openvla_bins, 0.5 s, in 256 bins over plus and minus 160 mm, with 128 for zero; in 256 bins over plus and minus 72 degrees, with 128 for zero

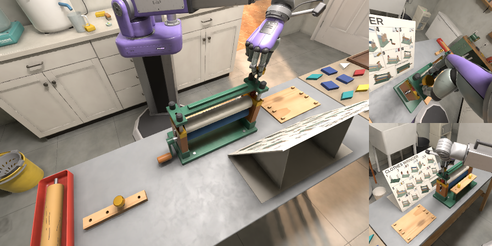R 241 -171 531, 9 65 75, -69 59 -42, 24, tips 15 26 122, 25 65 123, 7 65 123, -8 28 65, -17 31 56. Base. Camera 586, -7 -65 -76

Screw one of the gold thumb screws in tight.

127 129 129 131 147 151 24 128 128 128 128 128 128 128 128 128 128 128 128 128 128 128 128 128 128
